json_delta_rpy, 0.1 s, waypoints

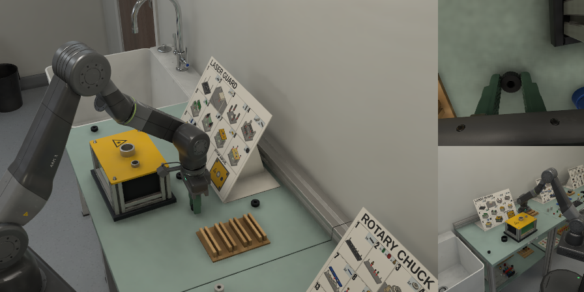R 572 -123 896, 0 0 -100, 43 90 0, 25. Base. Camera -224 -1004 1923, 59 58 -57, 69 -72 -1

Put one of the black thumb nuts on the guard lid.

{"arm": {"position": {"x": -0.2, "y": 0.1, "z": 4.8}, "rotation": {"roll": 0.0, "pitch": -0.3, "yaw": 0.0}, "grip": 0.00}, "base": {"forward": -0.1, "left": -0.3, "turn_left": 0.0}}
